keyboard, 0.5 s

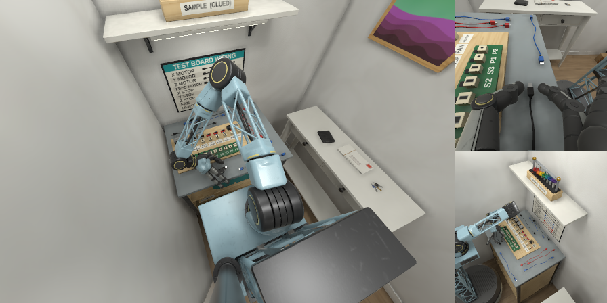R -38 852 434, 79 58 18, 23 -2 -97, 26, tips 0 -25 176, 30 124 157, 0 24 178, -30 125 157. Base. Camera 899, 0 84 54, 100 0 0

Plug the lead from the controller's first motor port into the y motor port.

> d1 f13 s2 i1 l2 x1
